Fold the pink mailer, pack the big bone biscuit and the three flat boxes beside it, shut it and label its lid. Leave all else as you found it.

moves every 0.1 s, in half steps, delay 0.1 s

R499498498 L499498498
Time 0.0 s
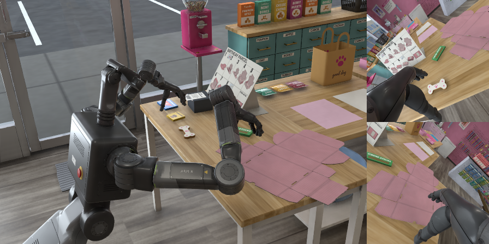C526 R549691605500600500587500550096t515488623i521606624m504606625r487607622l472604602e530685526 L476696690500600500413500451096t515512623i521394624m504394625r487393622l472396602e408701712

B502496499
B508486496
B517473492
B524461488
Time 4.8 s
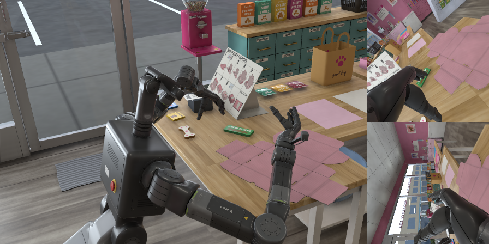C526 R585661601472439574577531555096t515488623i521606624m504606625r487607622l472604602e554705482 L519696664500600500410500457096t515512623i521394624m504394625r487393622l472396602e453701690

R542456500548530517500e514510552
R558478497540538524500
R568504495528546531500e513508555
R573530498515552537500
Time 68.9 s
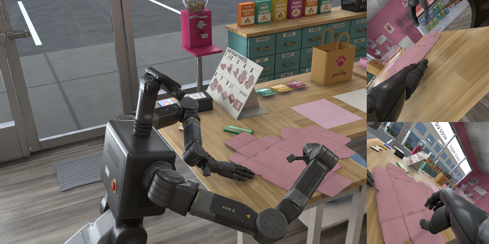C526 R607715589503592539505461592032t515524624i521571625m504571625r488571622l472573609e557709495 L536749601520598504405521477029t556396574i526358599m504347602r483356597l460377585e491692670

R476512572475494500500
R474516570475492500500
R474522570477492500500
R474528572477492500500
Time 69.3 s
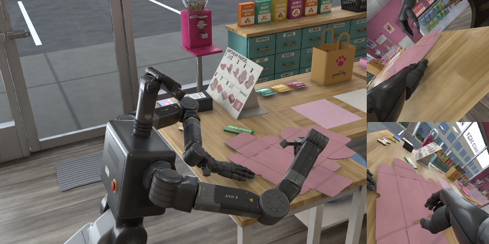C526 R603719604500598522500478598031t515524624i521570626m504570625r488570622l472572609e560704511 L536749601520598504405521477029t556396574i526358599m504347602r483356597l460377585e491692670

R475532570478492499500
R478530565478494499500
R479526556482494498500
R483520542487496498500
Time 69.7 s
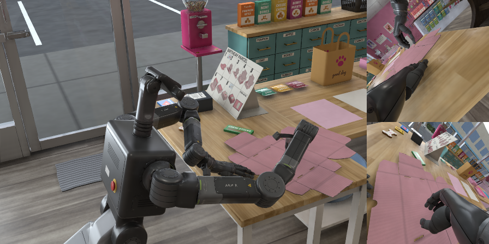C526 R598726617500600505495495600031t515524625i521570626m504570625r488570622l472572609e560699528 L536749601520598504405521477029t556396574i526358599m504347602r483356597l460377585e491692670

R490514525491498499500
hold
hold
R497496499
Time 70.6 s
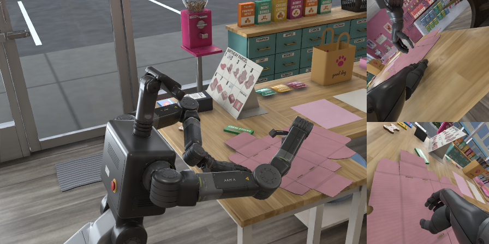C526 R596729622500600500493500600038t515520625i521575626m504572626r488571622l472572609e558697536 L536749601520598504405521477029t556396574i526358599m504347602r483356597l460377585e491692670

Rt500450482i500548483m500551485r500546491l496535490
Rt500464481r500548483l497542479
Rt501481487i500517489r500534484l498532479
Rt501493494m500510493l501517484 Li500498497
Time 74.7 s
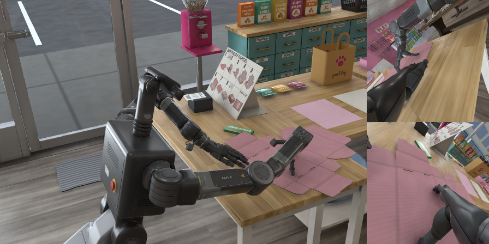C526 R599742629500600502493498600096t515463606i521630607m505631608r487630605l470623585e554700545 L530742622520598494405521525028t556396574i527359600m504347602r483355597l460377585e452679692

R490504491500502500500
R487504486500504500500
R481504481498506501500
R476504479498506501500m501498502
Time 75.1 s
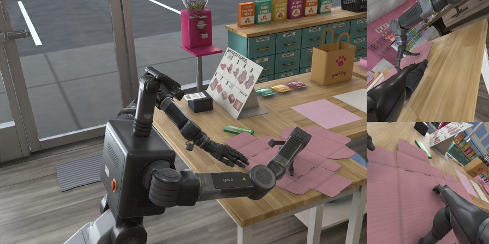C526 R597742628501600502495498600096t513463606i521630607m503632607r487631605l470623585e555702542 L530742622520598494405521525028t556396574i527359600m504347602r483355597l460377585e452679692

R473504476501506502500t503501501
R472504474501508502500m501497502
R472504474500508500500t503501501m501496502
R473506476498508501500t503501501m501496502
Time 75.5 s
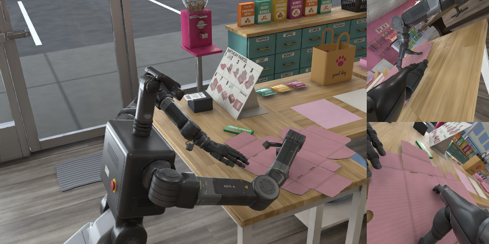C526 R592742624501600502500498600096t514464606i521630607m503632608r487631605l470624585e556707534 L530742622520598494405521525028t556396574i527359600m504347602r483355597l460377585e452679692

R475506477499506503500
R476506481499506503500t503501501
R481506483m502496502
R487506487m502495502
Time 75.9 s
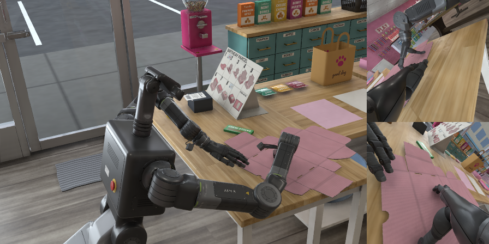C526 R587742620501600501504499600096t515464606i521630607m503632608r487631605l470624585e557710527 L530742622520598494405521525028t556396574i527359600m504347602r483355597l460377585e452679692

R492506490501502502500
hold
hold
R497506497498500501500
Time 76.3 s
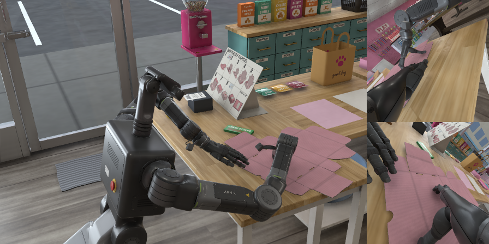C526 R586742619500600502505498600096t515464606i521630607m505630608r487631605l470624585e557711525 L530742622520598494405521525028t556396574i527359600m504347602r483355597l460377585e452679692

Rm500497502
R498504494
R499486492
R501462489
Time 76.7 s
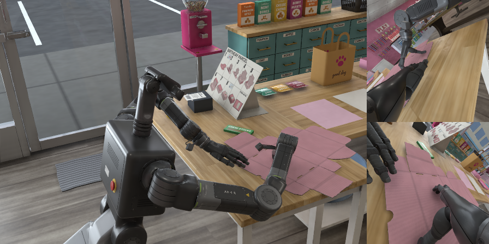C526 R586742619500600501505499600096t516464606i521630607m505630608r487631605l470624585e557710525 L530742622520598494405521525028t556396574i527359600m504347602r483355597l460377585e452679692

R506442485504502501500m499499501
R511438477508502499500t499499500m499502499
R520444466516502499500t498499499m499503498
R527450457521502499500
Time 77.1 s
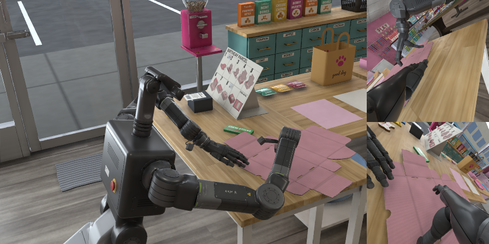C526 R588731616501600505506495600096t516464607i521630607m504628609r487631605l470624585e559707522 L530741622520598494405521525028t556396574i527359600m504347602r483355597l460377585e452679692

R536458445525504498500
R541464441525504498500
R547472435525504498500
R548480437521504499500
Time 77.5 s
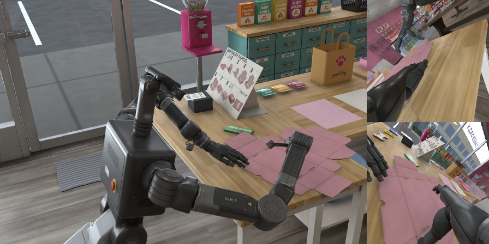C526 R596723605502597522508478597096t515464606i521630607m504630608r487631604l470624585e559709511 L530741622520598494405521525028t556396574i527359600m504347602r483355597l460377585e452679692

R544490443516504499500
R532494457513502500500
R517498475
hold
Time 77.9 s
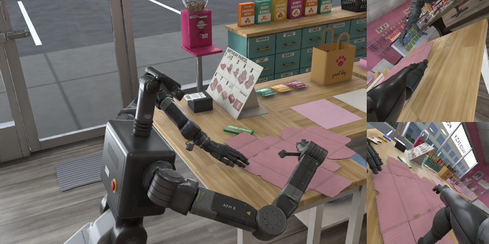C526 R605721595503594533510466594096t515464606i521630607m504630608r487631604l470624585e557712502 L531742621520598494405521525028t556396574i527359600m504347602r483355597l460377585e452679692

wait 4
R498498501
hold
hold
hold
Rt500501501i500499502
Rt500505506i500494507m500497504r500499501
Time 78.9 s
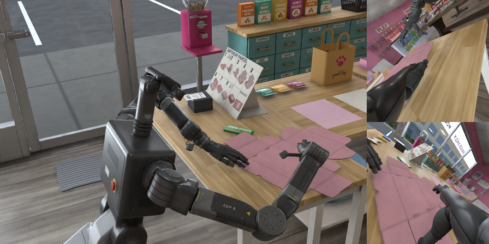C526 R605721595503594533510467594096t515464606i521630607m504630608r487631604l470624585e557712502 L530742622520598494405521525028t556396574i527359600m504347602r483355597l460377585e452679692

Rt501512511i500488511m500489510r500493506l500498503
Rt499519514i500479514m500486512r500487511l501491509
Rt500519511i500478512m500484512r500484512l501488512
Rt501513507i500488506r500484511l502485513
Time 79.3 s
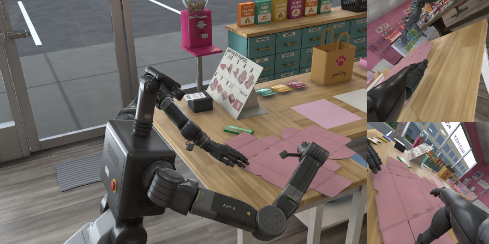C526 R605721595503594533510467594096t515478619i521615620m504619618r487622612l470619591e557712502 L530742622520598494405521525028t556396574i527359600m504347602r483355597l460377585e452679692

Rt501507503i500495502m500489505
Rr500493504l501493505
Rl500496502
R501496491504500499500t499505501i500490501m500493500r500492501l500494503e501500489
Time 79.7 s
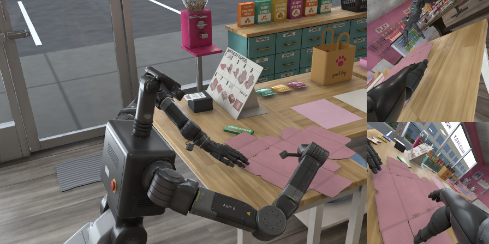C526 R605721595503594533510467594096t516488623i521606624m504607625r488608621l472606601e557712502 L530742622520598494405521525028t556396574i527358600m504347602r483355597l460377585e452679692

R505496479509502497500t499511501i500484501m500489500r500488500l500491505
R510494463516504497500t500513501i500485501m500487500r500488500
R513492451520504497500t500513500i500487500m500487500r500489500l501495503
R515492446524504496500t500512500i500494500m500487500r500488500l501494503
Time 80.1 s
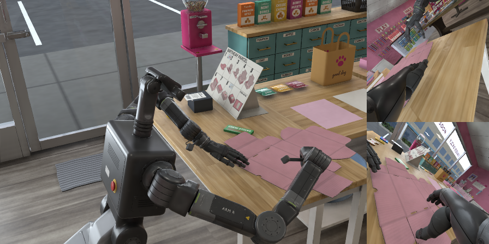C526 R607721590506591541511459591078t515500624i521590625m504594625r488595622l472597606e556714497 L530742622520598494405521525029t556396574i527358599m504347602r483355597l460377585e452679692

R517496445523506494500t500512500i500494500m500488500r500488500l501490503
R518498447523506494500t500506500i500495500m500495500r500495500l500489502
R517498450524506496500t500504500m500496500r500495500l500495501 Li500497497
R515498457524504496500t500503500m500499500l499496499
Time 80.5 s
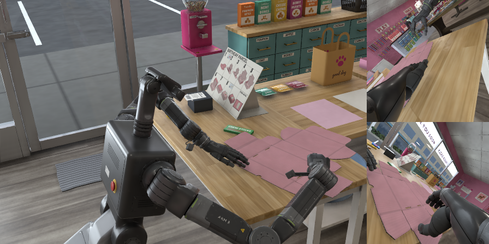C526 R611720580511583555512444582056t515511624i521582625m504582625r488584622l473585610e551719487 L530741621520598494405521525029t556396574i527358599m504347602r483355597l460377585e452679692

R515498459524504496500t500510499i500495500m500497500
R516500461524506496500t500501500i500499500m500500501 Li500499498
R514500461524506496500i500501500m500499500 Li500500499
R511500464523506494500 Li500501500
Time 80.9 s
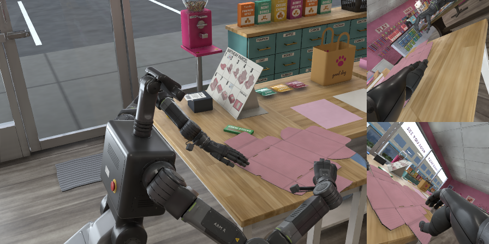C526 R615720572515572568514430570048t515517624i521578625m504581625r488581622l472582609e546726483 L531742621520598494405521525030t556396574i527356596m504347602r483355597l460377585e452679692

R512498466523504494500e478526499
R511500471524504496500
R509502476524506496500
R507508478523506494500
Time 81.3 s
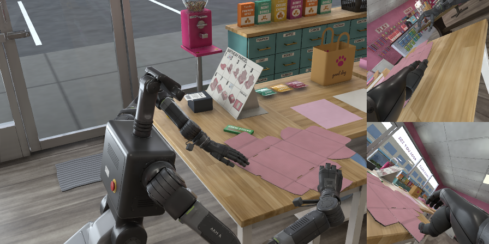C526 R618720565520558579513419557052t515514624i521580625m504580625r488581622l472582609e541731483 L531741621520598494405521525029t556396574i527357596m504347602r483355597l460377585e452679692

R507510478525504493500
R508516480525504492500
R507524483523504492500
R507532485523504492500
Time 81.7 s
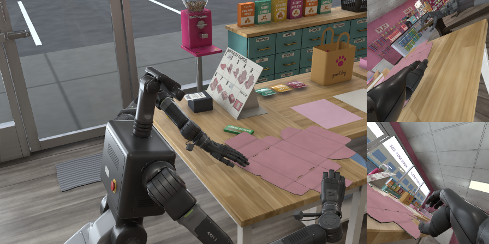C526 R620722561526542587511409541052t515514624i521580625m504580625r488581622l472582609e537739487 L531742621520598494405521525029t556396574i527357596m504347602r483355597l460377585e452679692

R508538487523504492500
R509544489523504492500
R507544489523502492500
R506544492523502494500
